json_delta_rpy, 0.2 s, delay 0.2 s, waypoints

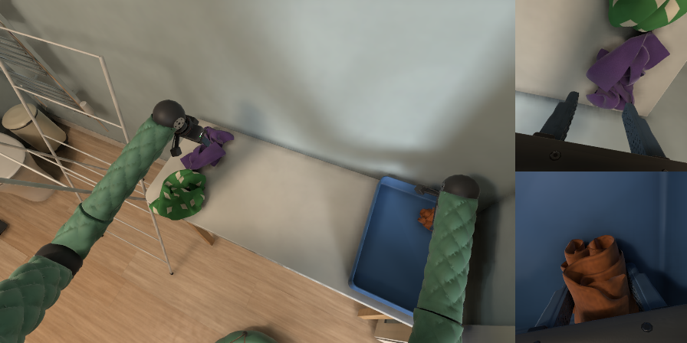R 870 -394 26, 0 -16 -99, 100 0 0, 59. L 757 441 191, 30 1 -95, 0 100 1, 55. Base. Camera 368 -44 953, 41 27 -87, 43 -90 -8

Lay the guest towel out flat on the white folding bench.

{"right": {"position": {"x": -0.1, "y": -0.4, "z": -0.1}, "rotation": {"roll": 0.1, "pitch": -0.2, "yaw": 0.1}, "grip": 0.60}, "left": {"position": {"x": 0.7, "y": -0.4, "z": -0.3}, "rotation": {"roll": 0.0, "pitch": 0.9, "yaw": 0.1}}, "base": {"forward": 0.2, "left": -0.1, "turn_left": 0.0}}
